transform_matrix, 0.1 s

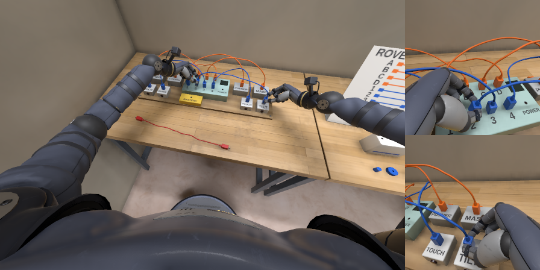R 605 -248 834, 13 71 -69, 99 -15 2, 3, tips 16 34 124, 16 60 125, 7 45 62, -10 43 56, -22 42 51. L 689 80 848, -3 -67 -74, -100 7 -2, 3, tips 15 -36 124, 16 -61 125, 7 -45 62, -11 -44 56, -22 -42 50. Base. Camera 116 5 1298, 51 4 -86, 8 -100 0
right matrix: 0.087 0.988 0.127 0.605 0.684 -0.152 0.714 -0.248 0.725 0.025 -0.689 0.834; gripper: 0.003; thumb: 0.016 0.034 0.124; index: 0.016 0.060 0.125; middle: 0.007 0.045 0.062; ring: -0.010 0.043 0.056; little: -0.022 0.042 0.051
left matrix: -0.066 -0.997 -0.031 0.689 -0.738 0.070 -0.671 0.080 0.672 -0.021 -0.741 0.848; gripper: 0.003; thumb: 0.015 -0.036 0.124; index: 0.016 -0.061 0.125; middle: 0.007 -0.045 0.062; ring: -0.011 -0.044 0.056; little: -0.022 -0.042 0.050
base: 0.000 0.000 0.000

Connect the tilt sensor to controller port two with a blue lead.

right matrix: 0.091 0.988 0.122 0.605 0.685 -0.151 0.713 -0.248 0.723 0.019 -0.691 0.831; gripper: 0.000; thumb: 0.017 0.051 0.118; index: 0.018 0.044 0.119; ring: -0.011 0.044 0.055; little: -0.022 0.042 0.050
left matrix: -0.060 -0.997 -0.038 0.689 -0.743 0.070 -0.665 0.081 0.666 -0.011 -0.746 0.841; gripper: 0.001; thumb: 0.017 -0.052 0.118; index: 0.018 -0.044 0.119; middle: 0.007 -0.046 0.062
